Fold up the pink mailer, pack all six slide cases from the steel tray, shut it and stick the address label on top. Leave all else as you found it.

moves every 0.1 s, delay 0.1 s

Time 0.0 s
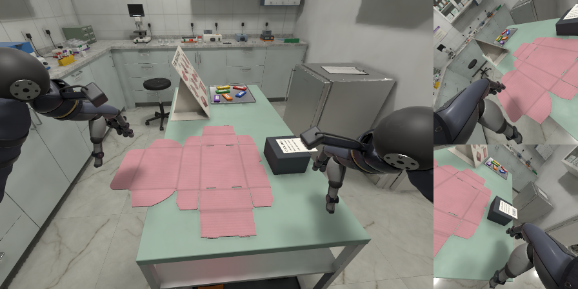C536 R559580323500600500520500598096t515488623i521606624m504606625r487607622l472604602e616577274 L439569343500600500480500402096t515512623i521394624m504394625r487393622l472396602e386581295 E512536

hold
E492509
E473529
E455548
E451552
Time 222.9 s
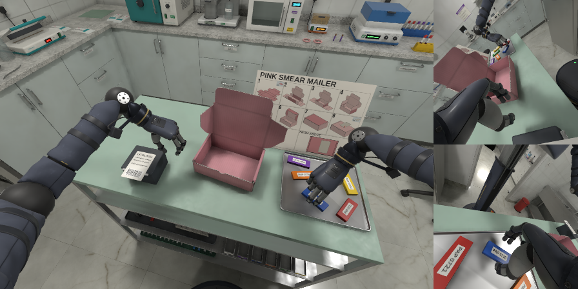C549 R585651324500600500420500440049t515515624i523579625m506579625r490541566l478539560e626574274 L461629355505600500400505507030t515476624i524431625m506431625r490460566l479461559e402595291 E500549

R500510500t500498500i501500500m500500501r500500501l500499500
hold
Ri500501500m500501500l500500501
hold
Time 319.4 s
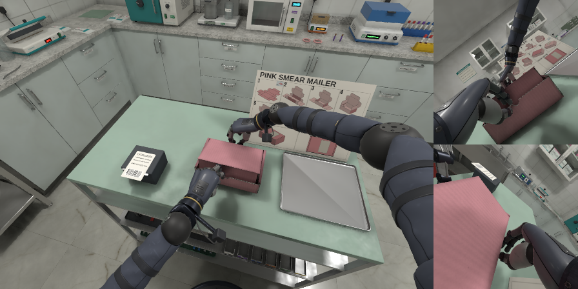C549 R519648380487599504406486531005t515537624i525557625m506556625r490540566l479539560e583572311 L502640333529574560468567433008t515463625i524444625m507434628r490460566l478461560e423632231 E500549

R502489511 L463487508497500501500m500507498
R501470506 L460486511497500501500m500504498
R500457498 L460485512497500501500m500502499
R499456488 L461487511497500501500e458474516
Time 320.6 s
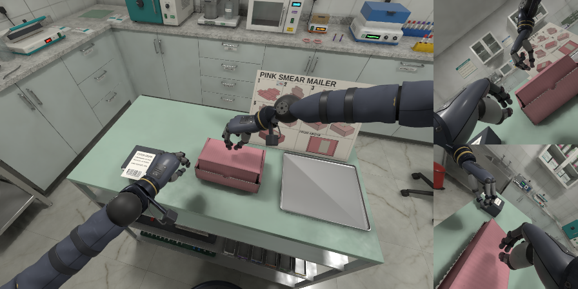C549 R513624354487599505406486531004t515537624i524556625m506556625r490540566l479539560e599542305 L473629338527579555466561429004t515463625i524444625m506444625r490460566l478461560e394618239 E500549

hold
hold
hold
hold
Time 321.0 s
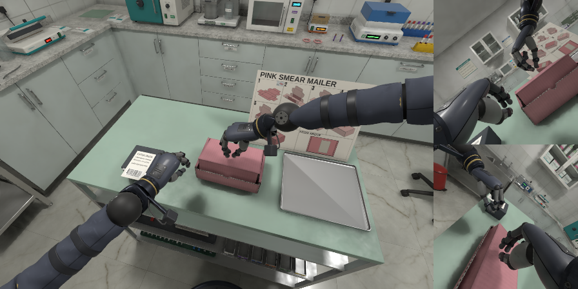C549 R512625349487599504406486530004t515537624i524556625m506556625r490540566l479539560e598539305 L474629338527579555466561429004t515463625i524444625m506444625r490460566l478461560e394618239 E500549

hold
R499502499500499500500
R499505499
R500506499
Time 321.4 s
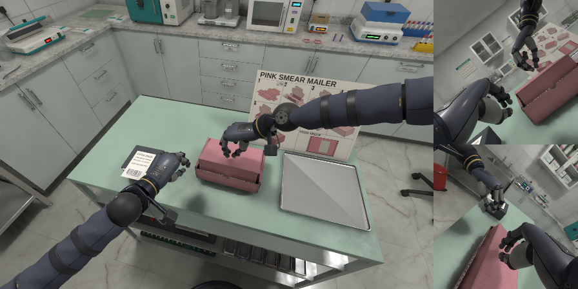C549 R512625349487599504406486530004t515537624i524556625m506556625r490540566l479539560e599540305 L474629338527579555466561429004t515463625i524444625m506444625r490460566l478461560e394618239 E500549

R500505499
R499505499
R499506499
R499506499
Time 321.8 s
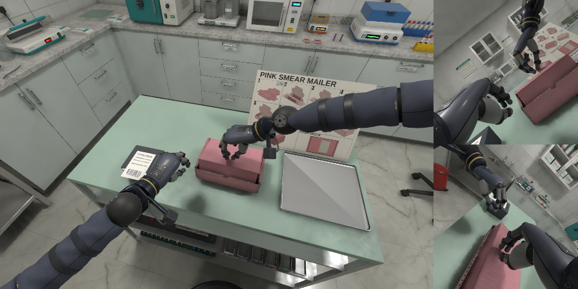C549 R511628348487599504405486530004t515537624i524556625m506556625r490540566l479539560e598541306 L474629338527579555466561429004t515463625i524444625m506444625r490460566l478461560e394618239 E500549

R500505499
R500505499
R499505499500499500500
R499507498
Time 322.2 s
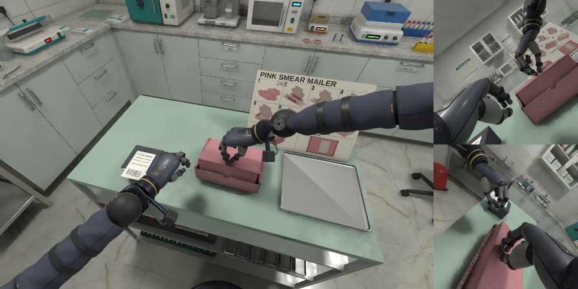C549 R511630348487599504406486530004t515537624i524556625m506556625r490540566l479539560e598542306 L474629338527579555466561429004t515463625i524444625m506444625r490460566l478461560e394618239 E500549

R499507499
R499507499
R499507498
R499507498
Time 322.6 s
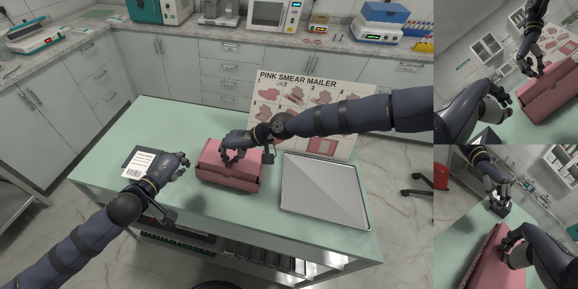C549 R511632348487599504405486529004t515537624i524556625m506556625r490540566l479539560e597544307 L474629338527579555466561429004t515463625i524444625m506444625r490460566l478461560e394618239 E500549

R499506499
R500506500
R500506500t500501500
R500506500
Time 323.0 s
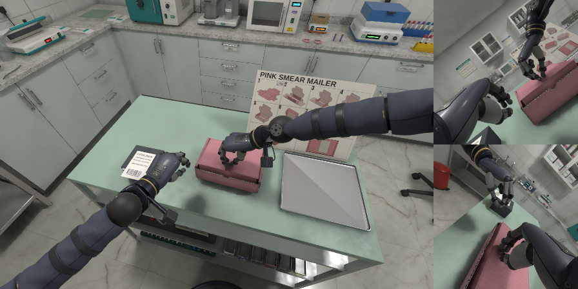C549 R511635347487599504405486529004t515537624i524556625m506556625r490540566l479539560e597546307 L474629338527579555466561429004t515463625i524444625m506444625r490460566l478461560e394618239 E500549

R500506500
R500506500
R500506499
R500506499
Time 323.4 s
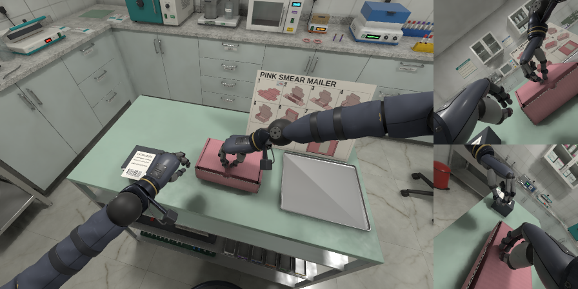C549 R511637347487599504405486529004t515538624i524556625m506556625r490540566l479539560e597548307 L474629338527579555466561429004t515463625i524444625m506444625r490460566l478461560e394618239 E500549

R500507499
R500506500t501499501
R500506500500499500500
R500507499
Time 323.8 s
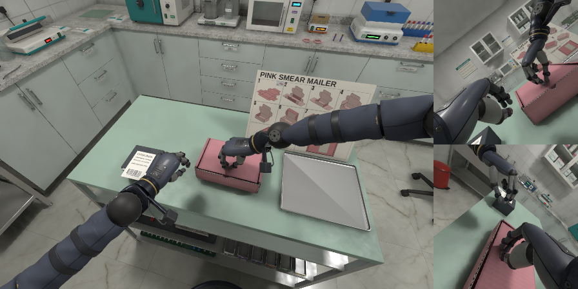C549 R511639347487599504405486529003t515538624i524556625m506556625r490540566l479539560e596549308 L474629338527579555466561429004t515463625i524444625m506444625r490460566l478461560e394618239 E500549

R500510498
R499512499
R499501501t501497500
hold
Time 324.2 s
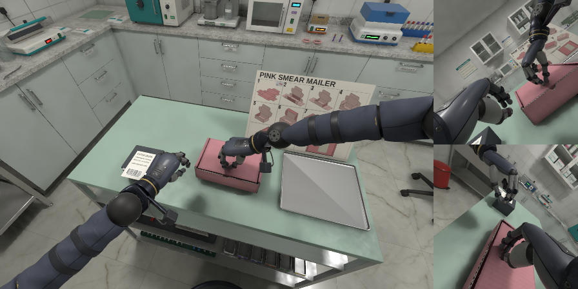C549 R511640347487599505405486528002t515539624i524556625m506556625r490540566l479539560e596550308 L473629338527579555466561429004t515463625i524444625m506444625r490460566l478461560e394618240 E500549

hold
hold
Rt499500500
hold
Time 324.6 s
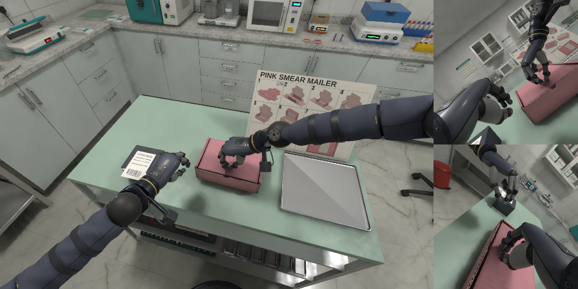C549 R511639347487599504405487528004t516537624i524556625m506556625r490540566l479539560e596549308 L474629338527579555466561429004t515463625i524444625m506444625r490460566l478461560e394618239 E500549

R501497500t500504500i500495500m500496500 L495499500t500505500i500495500m500495500
R503486501500501500500 L477493500503497499500t500513500i500486500m500487500
R508475503500502499500t500504500m500495500 L458488497505495498500
R523475507499506498500t500501500m500499500 L450489493506494498500i500492500
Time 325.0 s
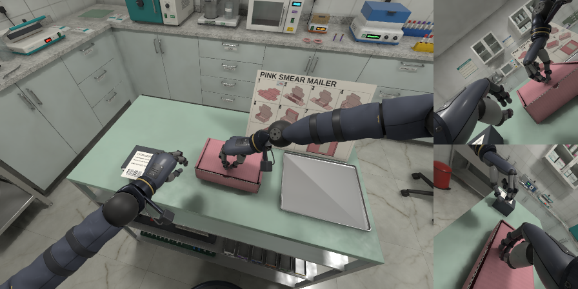C549 R511637347487599504405487528000t515540624i524552626m506553625r490540566l479539560e597547307 L469628338526578557468563429015t515468625i524438625m506438625r490460566l478461560e392616236 E500549

R537481512498510496500t501511496i498494498m500495497r500500499l500500499 L449492490506493498500
R545487517498511495500t503526488i496486494m499488493r500500497l500500497 L451495488506493498500
R548490519498511495500t505537478i494480490m498483489l501500497 L452497486506494498500
R549491518497511494500t506536477m498483489r500500497l501501497 L452500482506494498500
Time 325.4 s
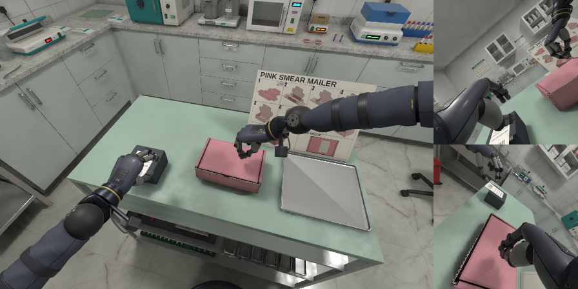C549 R523629351492600503408491538000t515543623i524550625m506551624r490540565l479539559e603537302 L450624335524573565475569432030t515475625i524431625m506431625r490460566l478461560e387609220 E500549

R544490515497510495500r500500497l501501498 L454505480507494498500
R526493508499506497500t506532479r500500497l500500498 L463516486507495498500
Ri494481490r500500497l500500498 L476527496507496498500
R500501501t506532480r500500497l500500498 L489534505507497498500
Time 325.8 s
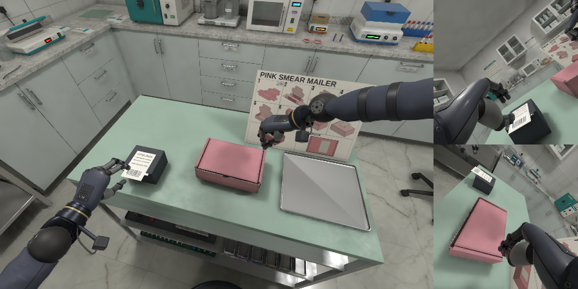C549 R543625358499600501415499552000t515548621i524549625m506549623r490540561l479540555e608533297 L429626328520564574483577438030t515476625i524431625m506431625r490460566l478461560e393607201 E500549

Rl500501498 L498533510506499499500
Rr500501498l500501498 L502520507
Rt506532479m499484490l500501498
L500500499
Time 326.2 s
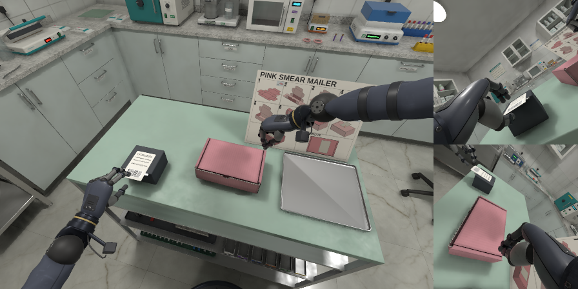C549 R543625358499600501415499552000t515548622i524549625m506549623r490540558l479541553e608533297 L426637330520558579486582444030t515476625i524431625m506431625r490460566l478461560e405616201 E500549

Rr499501499l500501499
L500501501
Rr499501499 L501503506
Rr500502499 L503505511
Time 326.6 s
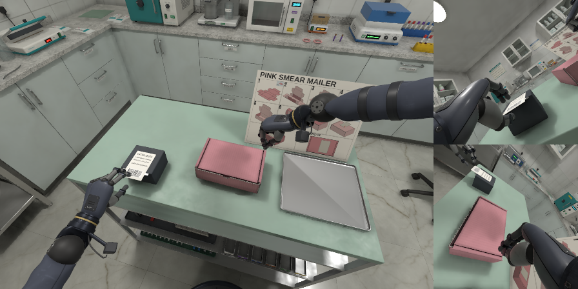C549 R543625358499600501415499552000t515548622i524549625m505548623r490541556l478542551e608533297 L426638330520558579486582444030t515476625i524431625m506431625r490460566l478461560e405617202 E500549

L504506512
L504506512
L504506512
L503505511
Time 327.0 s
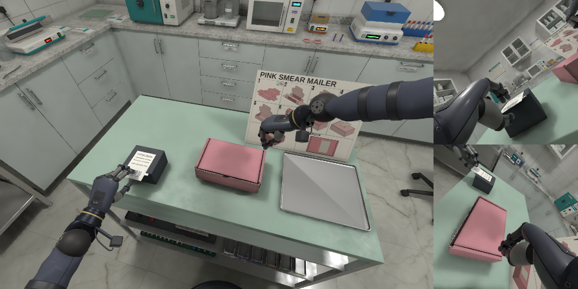C549 R543625358499600501415499552000t515548622i524549625m505548623r490543556l478542551e608533297 L427640334520558579486582444030t515476625i524431625m506431625r490460566l478461560e405619207 E500549

L502502507
hold
hold
L500500499t500498500m500501500
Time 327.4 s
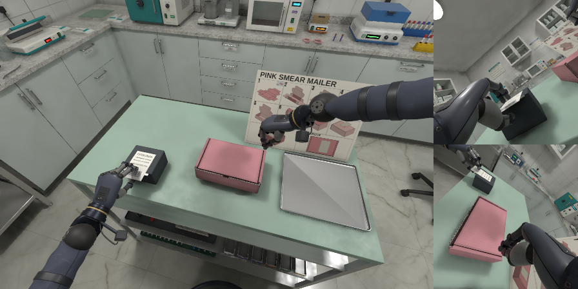C549 R543625358499600501415499552000t515548622i524549625m505548623r490543556l478542551e608533297 L428642338520558579486582444030t515476625i524431625m506431625r490460566l478461560e406621210 E500549

Lt500493500i500504500m500505500
hold
Lt500494500i500504500m500505500
Lt500495500i500504500m500505500
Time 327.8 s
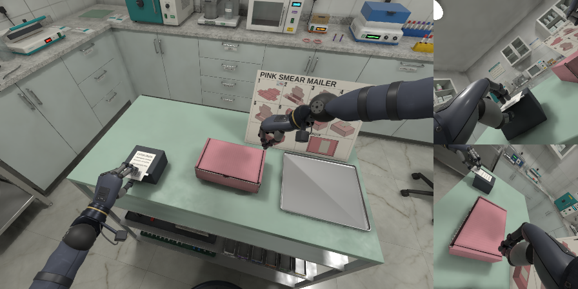C549 R543625358499600501415499552000t515548622i524549625m505548623r490543556l478542551e608533297 L428642338520558579486582444021t515470625i524434625m506435625r490460566l478461560e406621210 E500549

Lt500495500i500504500m500505500
Lt500495500i500504500m500505500
Lt500495500i500505500m500505500
Lt500495500i500505500m500505500
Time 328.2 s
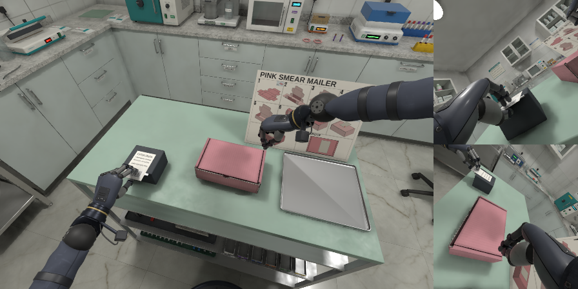C549 R543625358499600501415499552000t515548622i524549625m505548623r490543556l478542551e608533297 L428642338520558579486582444010t515464625i524438625m506441625r490460566l478461560e406621210 E500549

Li500505500m500501500
Lt500500499i500505500
Lt500496499i499501500m500503499
Lt501489497i499503499m500506498r500499499l500500498
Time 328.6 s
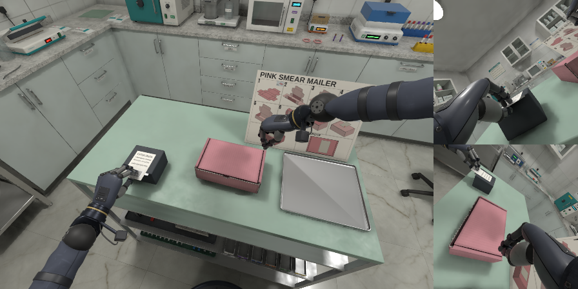C549 R543625358499600501415499552000t515548622i524549625m505548623r490543556l478542551e608533297 L428641338520558579486582444004t515461625i524443626m506442626r490460566l478461560e406621210 E500549

Lt502483494i498506497m499509496r500500497l501500497
Lt502482493i498509496m499511494
Lt502487495i498510496m499512494r500500497l501499497
L500498500r500500497
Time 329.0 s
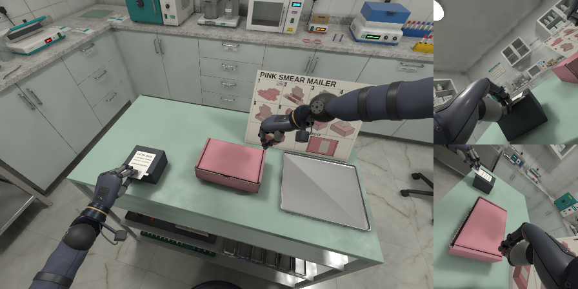C549 R543625358499600501415499552000t515548622i524549625m505548623r490543556l478542551e608533298 L428641338520557579486582444000t515456623i524443626m506442626r490460564l479461558e406621210 E500549

L499491500r500500497l501499498
L499486499r500500497l500500498
L499482497m500509496l500500498
L500473497r500499497l500500498
